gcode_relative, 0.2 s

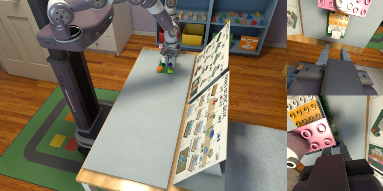R 479 79 75, 0 0 -100, 100 -9 0, 31. L 438 259 143, -1 0 -100, -100 -4 1, 39. Base. Camera 674 -967 873, -24 67 -70, 96 28 -6

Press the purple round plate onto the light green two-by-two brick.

T1 G91 G1 X0.0 Y0.0 Z0.0 A0.0 B0.0 C0.0 S20.7
